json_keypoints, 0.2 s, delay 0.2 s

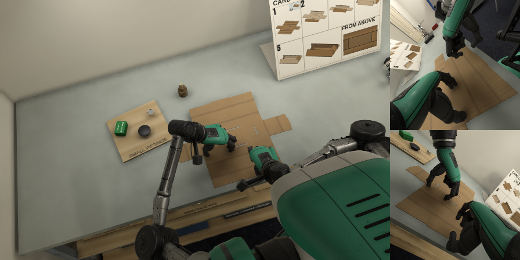R 365 -12 34, 10 0 -100, 99 -14 10, 18, tips 17 24 106, 17 70 108, 6 44 74, -10 40 66, -21 39 60. L 478 67 16, 1 0 -100, 13 99 0, 65, tips 15 -6 124, 23 -85 125, 6 -85 124, -10 -41 65, -21 -39 59. Base. Camera -3 251 1082, 48 -12 -87, -39 -91 -10
{"right": {"points": [353.5, -11.2, 153.4, 346.4, -9.1, 32.2, 383.6, -14.5, 35.8], "thumb": [17.1, 24.0, 106.4], "index": [17.1, 69.9, 107.5], "middle": [6.2, 43.7, 74.1], "ring": [-9.9, 40.0, 66.4], "little": [-21.4, 39.1, 59.8]}, "left": {"points": [476.1, 66.9, 135.7, 483.1, 108.8, 15.7, 471.9, 24.8, 15.7], "thumb": [15.3, -5.6, 124.4], "index": [23.4, -85.4, 124.8], "middle": [6.1, -85.2, 124.5], "ring": [-10.3, -40.6, 65.0], "little": [-21.1, -38.9, 58.7]}, "base": [0.0, 0.0, 0.000]}

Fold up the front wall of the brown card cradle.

{"right": {"points": [347.3, -9.5, 131.8, 342.2, -7.5, 10.5, 379.4, -12.9, 14.7], "thumb": [16.9, 24.2, 105.7], "index": [17.2, 69.2, 107.3], "middle": [6.4, 43.8, 74.5], "ring": [-10.2, 40.2, 66.6], "little": [-21.0, 38.8, 60.0]}, "left": {"points": [477.0, 68.2, 116.4, 482.9, 110.1, -3.3, 471.8, 27.7, -3.8], "thumb": [15.2, -7.7, 124.8], "index": [23.6, -85.6, 125.6], "middle": [6.1, -85.4, 124.8], "ring": [-10.0, -40.7, 64.7], "little": [-20.6, -38.9, 58.6]}, "base": [0.0, -0.1, 0.000]}
